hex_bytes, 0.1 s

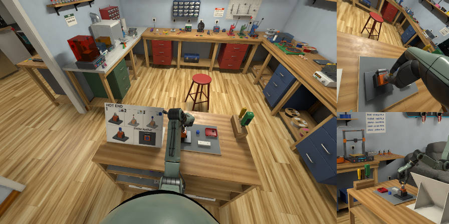R 110 727 574, -1 100 1, 71 0 70, 1, tips 19 42 148, 22 70 150, 8 54 76, -13 52 68. Base. Camera 865, 0 71 70, 100 0 0

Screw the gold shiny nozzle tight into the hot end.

8008008007FA7FE8EAFFF800800800800800800800800800800800800800800800
